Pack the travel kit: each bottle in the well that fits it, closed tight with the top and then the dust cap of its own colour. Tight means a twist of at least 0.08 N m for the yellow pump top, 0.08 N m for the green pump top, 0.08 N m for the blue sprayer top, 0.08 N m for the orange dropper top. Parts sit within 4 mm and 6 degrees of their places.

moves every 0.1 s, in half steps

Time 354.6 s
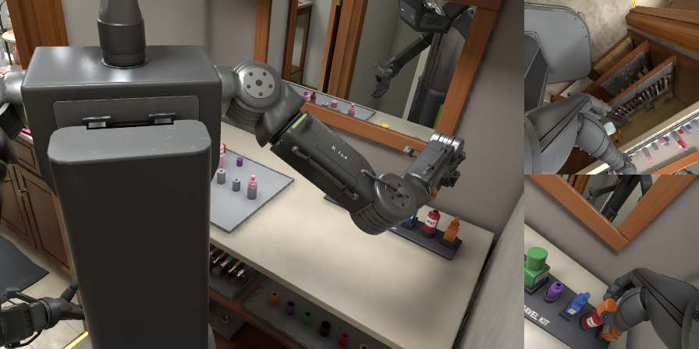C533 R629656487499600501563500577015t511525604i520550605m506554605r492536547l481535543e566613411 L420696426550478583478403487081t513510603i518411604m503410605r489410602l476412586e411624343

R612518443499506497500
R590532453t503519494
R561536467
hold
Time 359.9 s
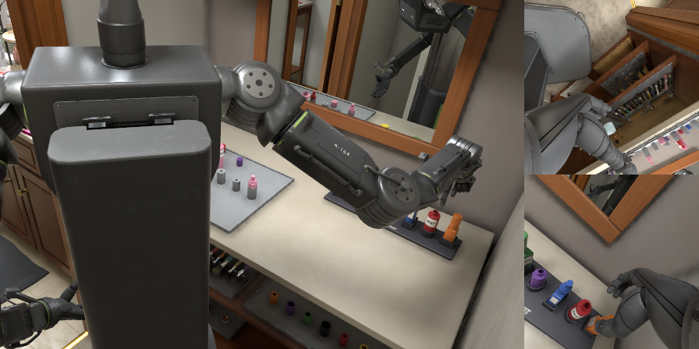C533 R635657483501600498561501579045t512511604i520568605m505568605r492535551l482534546e568611414 L420696426550478584478403487081t513510603i518411604m503410605r489410602l476412586e411624343

R367484556499466502500r500501503l500500502
R365496556501464503500r500500502l500500501
R359506556501462503500l500500501
R356508557501462503500
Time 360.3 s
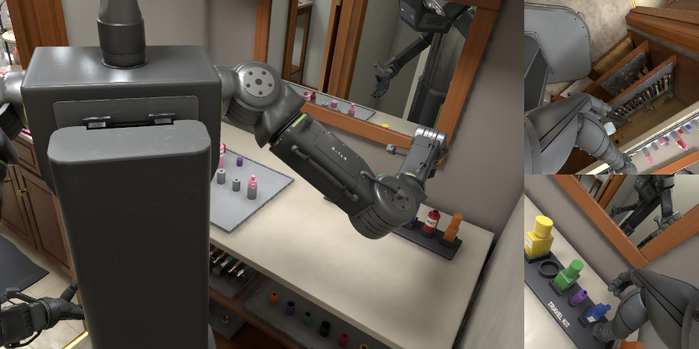C533 R614655492502600499545500589054t512506604i520572605m505572605r492535554l482533549e565613408 L420696426550478584478403487081t513510603i518411604m503410605r489410602l476412586e411624343

R355508561501462503500r500499501
R357504566501462503500
R359502567499462502500
R360500565499462502500r500500501
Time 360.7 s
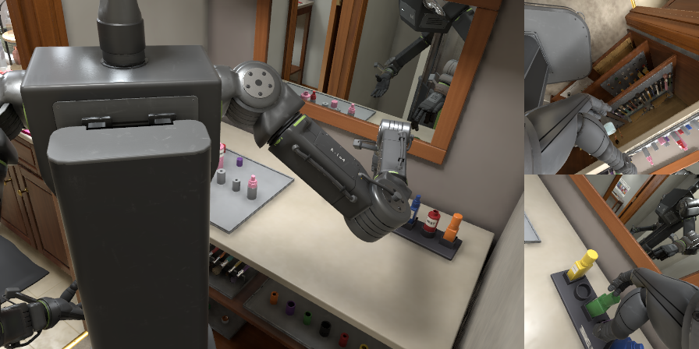C533 R589656504502600499523501597054t512506604i520572605m505572605r492534555l482534549e564615409 L420696426550478584478403487081t513510603i518411604m503410605r489410602l476412586e411624343

R360498565499462502500l500499501
R359496567501462503500
R359494567501462503500e515498557
R359494569501462503500
